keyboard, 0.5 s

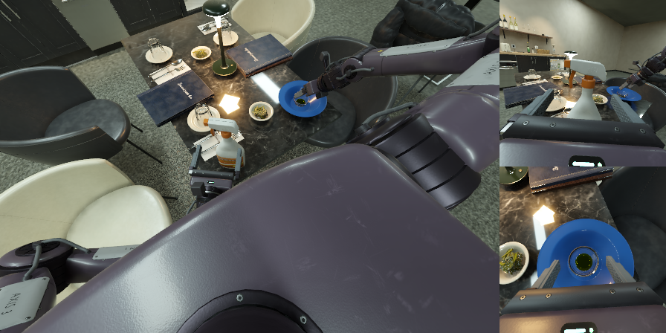R 253 564 615, -22 82 53, 92 0 39, 88. L -91 449 252, 10 0 100, 100 0 -10, 110. Camera 655, 0 91 41, 100 0 0

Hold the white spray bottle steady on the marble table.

R> a1 r8 s12 i1 q4 j2
